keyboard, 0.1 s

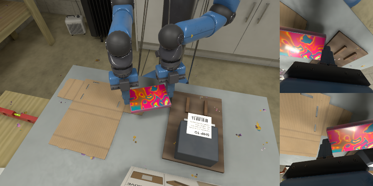R -67 537 354, 2 97 -26, 98 2 17, 0. L 100 538 383, 7 97 -25, 98 -3 19, 0. Base. Camera 1385, -2 81 58, 100 3 0

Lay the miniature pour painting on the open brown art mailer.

B 1 0 -0.7
